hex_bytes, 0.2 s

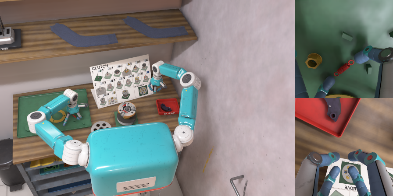R 175 1428 1313, -1 100 0, -99 -1 14, 24, tips 0 -19 123, 19 0 123, 0 19 123, -19 0 123. L -358 1549 1139, 0 100 0, 82 0 -57, 47, tips 0 30 111, 96 0 108, 0 -31 111, -94 0 111. Base. Camera 1555, 6 75 65, 100 -9 0

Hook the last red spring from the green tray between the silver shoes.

800800800800800800CE0800800800800800800800800800800800800800800800800800800B188007D680D80080080080083880180E800811800800800
